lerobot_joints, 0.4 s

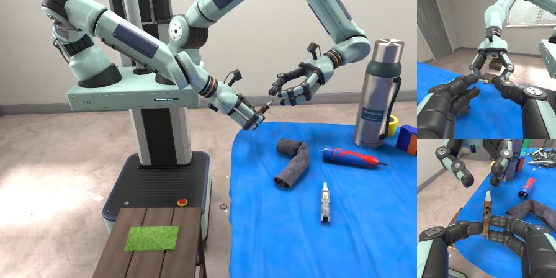R joints -31 73 27 79 5 27 13, 410 457 823, -22 73 -64, 97 21 -10, 9, tips 0 -17 157, 15 14 159, -15 14 159. L joints 49 33 -27 93 5 125 -110, 386 528 890, 42 -84 -35, -89 -45 0, 30, tips 0 27 176, 15 -26 178, -15 -26 178. Torso joints 405. Camera 1281 391 1277, -85 -8 -52, -6 100 -7
{"right_j1.pos": -30.7, "right_j2.pos": 72.8, "right_j3.pos": 27.2, "right_j4.pos": 79.5, "right_j5.pos": 5.2, "right_j6.pos": 26.6, "right_j7.pos": 13.3, "right_grip.pos": 6, "right_thumb_x.pos": 0.0, "right_thumb_y.pos": -17.4, "right_thumb_z.pos": 157.4, "right_index_x.pos": 15.2, "right_index_y.pos": 14.2, "right_index_z.pos": 159.5, "right_middle_x.pos": -15.2, "right_middle_y.pos": 13.7, "right_middle_z.pos": 158.8, "left_j1.pos": 48.8, "left_j2.pos": 33.0, "left_j3.pos": -27.3, "left_j4.pos": 93.5, "left_j5.pos": 5.2, "left_j6.pos": 124.5, "left_j7.pos": -110.5, "left_grip.pos": 20, "left_thumb_x.pos": 0.0, "left_thumb_y.pos": 27.0, "left_thumb_z.pos": 176.3, "left_index_x.pos": 15.2, "left_index_y.pos": -25.7, "left_index_z.pos": 178.3, "left_middle_x.pos": -15.2, "left_middle_y.pos": -25.9, "left_middle_z.pos": 178.1, "t1.pos": 404.8}

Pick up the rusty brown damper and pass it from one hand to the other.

{"right_j1.pos": -24.1, "right_j2.pos": 78.7, "right_j3.pos": 34.8, "right_j4.pos": 72.2, "right_j5.pos": -2.1, "right_j6.pos": 38.4, "right_j7.pos": -3.8, "right_grip.pos": 0, "right_thumb_x.pos": 0.0, "right_thumb_y.pos": -2.4, "right_thumb_z.pos": 148.6, "right_index_x.pos": 15.2, "right_index_y.pos": 0.8, "right_index_z.pos": 152.7, "right_middle_x.pos": -15.2, "right_middle_y.pos": 1.3, "right_middle_z.pos": 152.6, "left_j1.pos": 49.0, "left_j2.pos": 34.1, "left_j3.pos": -26.5, "left_j4.pos": 93.5, "left_j5.pos": 5.3, "left_j6.pos": 124.6, "left_j7.pos": -111.2, "left_grip.pos": 20, "left_thumb_x.pos": 0.0, "left_thumb_y.pos": 27.1, "left_thumb_z.pos": 176.2, "left_index_x.pos": 15.2, "left_index_y.pos": -25.8, "left_index_z.pos": 178.2, "left_middle_x.pos": -15.2, "left_middle_y.pos": -26.0, "left_middle_z.pos": 178.1, "t1.pos": 404.9}
